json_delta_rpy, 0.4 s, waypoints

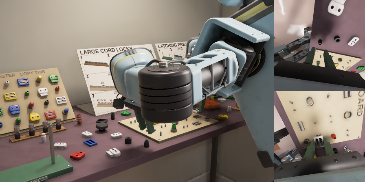R 294 17 49, 0 0 -100, 98 -21 0, 29. L 289 344 64, -6 -28 -96, 98 -21 0, 30. Base. Camera -251 1017 397, 63 -73 -24, -76 -65 0

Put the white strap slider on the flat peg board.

{"right": {"position": {"x": -0.2, "y": -1.2, "z": -7.9}, "grip": 0.18}, "left": {"position": {"x": -0.7, "y": 1.0, "z": -13.1}}, "base": {"forward": -0.2, "left": 0.0, "turn_left": 0.0}}
